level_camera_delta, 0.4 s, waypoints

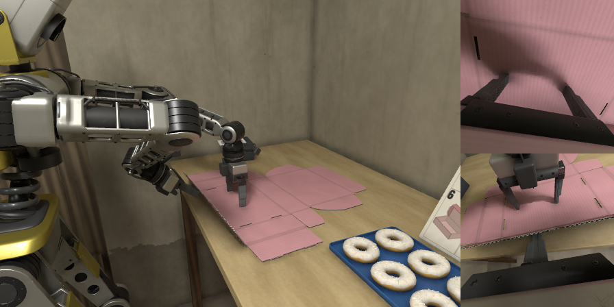R -129 426 902, 70 65 31, 40 0 -91, 0. L -5 461 946, 1 100 0, 32 0 -95, 110. Base. Camera 477, -2 32 95, 100 5 0

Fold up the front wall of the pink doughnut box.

R528495512500500499500 L499504501500500501501 B500500500
